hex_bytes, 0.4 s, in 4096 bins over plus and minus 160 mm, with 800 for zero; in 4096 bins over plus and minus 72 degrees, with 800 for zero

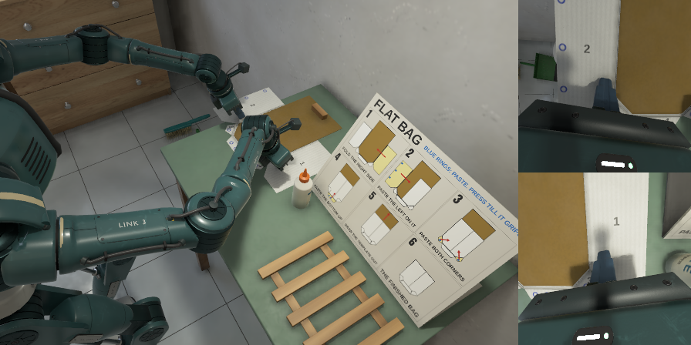R 67 821 675, 31 92 26, 65 -1 -76, 0. L -49 821 871, 38 92 15, 36 0 -93, 0. Base. Camera 837, 1 79 62, 100 -1 0

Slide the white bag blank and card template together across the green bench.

6EA7D178F800800800FF36F083B791800800800FFF800800800
